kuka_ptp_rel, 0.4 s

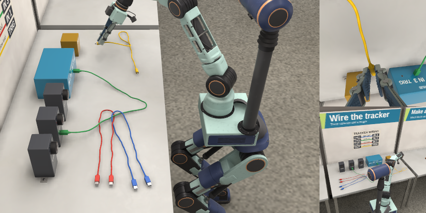R joints 29 30 -25 79 46 65 -81, 557 -346 961, 52 15 -84, -25 97 1, 13. Torso joints 191. Base. Camera 365 1360 1988, -4 -76 -65, -100 4 2

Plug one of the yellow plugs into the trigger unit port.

PTP_REL {A1 -2.97, A2 4.43, A3 -1.51, A4 -2.07, A5 1.14, A6 -8.10, A7 11.38}
GRIP(0.1)
